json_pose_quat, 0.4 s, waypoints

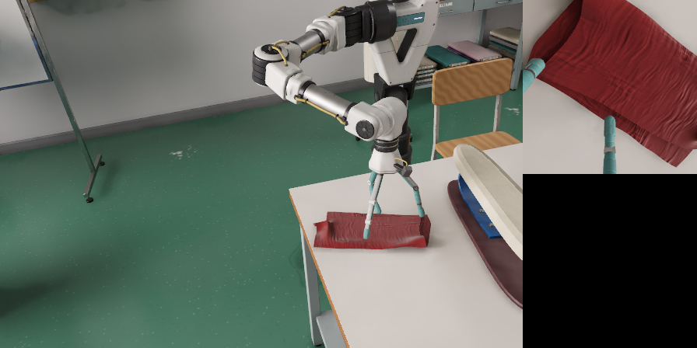R 577 -276 26, 9 -2 -100, -27 -96 0, 149, tips 0 -97 200, 104 60 190, -23 13 200. Base. Camera 1452 -664 787, -84 7 -53, 16 98 -13
{"arm": {"position": [0.577, -0.276, 0.026], "rotation": [0.004, 0.990, -0.135, 0.044], "gripper": 0.149, "thumb": [0.000, -0.097, 0.200], "index": [0.104, 0.060, 0.190], "middle": [-0.023, 0.013, 0.200]}, "base": [0.000, 0.000, 0.000]}

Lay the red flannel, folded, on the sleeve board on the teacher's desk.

{"arm": {"position": [0.576, -0.275, 0.058], "rotation": [0.005, 0.990, -0.135, 0.044], "middle": [-0.023, 0.014, 0.200]}}
